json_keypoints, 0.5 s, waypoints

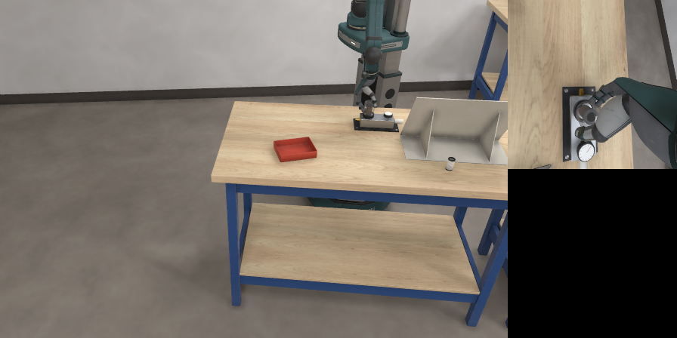R 270 477 956, -22 54 -81, 27 -77 -58, 58, tips 16 12 124, 21 84 125, 3 86 125. Base. Camera 1419 2079 1960, -28 -77 -58, -94 35 -1
{"arm": {"points": [296.2, 411.9, 1053.9, 259.7, 506.6, 979.1, 280.4, 446.9, 933.8], "thumb": [16.2, 12.0, 124.0], "index": [20.6, 83.8, 125.3], "middle": [3.2, 85.6, 125.1]}, "base": [0.0, 0.0, 0.000]}

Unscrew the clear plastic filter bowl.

{"arm": {"points": [343.4, 464.2, 1051.2, 247.7, 484.1, 974.6, 297.5, 474.0, 936.2], "thumb": [16.4, 45.7, 116.2], "index": [20.8, 62.1, 122.2], "middle": [4.7, 70.7, 122.3]}, "base": [0.3, 0.0, 0.000]}
